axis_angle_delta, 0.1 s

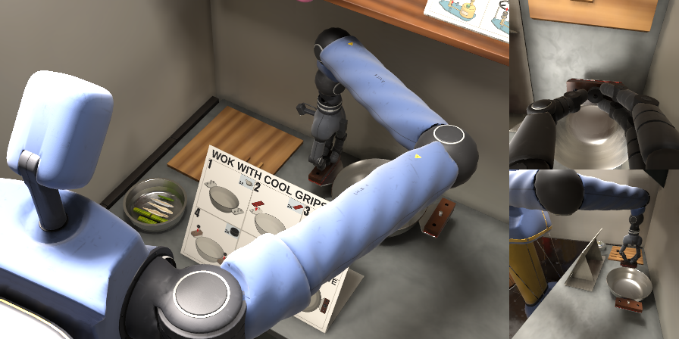R 854 -143 123, -1 0 -100, 99 -11 -1, 17, tips 0 -22 177, 15 19 178, -15 17 178. Base. Camera -450 -597 1549, 61 31 -73, 44 -90 -1

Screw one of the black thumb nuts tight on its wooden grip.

position: 0.0 0.0 0.0; rotation: 0.88 0.48 0.05 0.1; gripper: 1.5; thumb: 0.0 0.0 0.0; middle: 0.0 0.0 0.0
base: 0.0 0.0 0.0
